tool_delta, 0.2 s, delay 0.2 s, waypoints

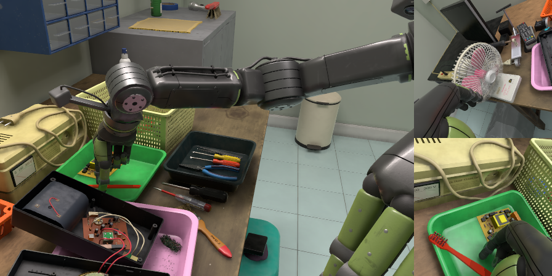R -192 405 557, -11 94 -31, -37 25 89, 17, tips 15 24 124, 15 69 126, 6 43 75, -10 40 66, -21 39 59. L 135 193 171, 0 100 0, 85 0 53, 96, tips 15 12 123, 21 -106 124, 4 -106 125, -13 -107 122, -28 -104 102. Camera 437, 2 47 88, 100 -4 0

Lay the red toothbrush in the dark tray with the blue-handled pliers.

R499501503500500500495t500505500i500495500m500500500l500500500 L500501500500500500500
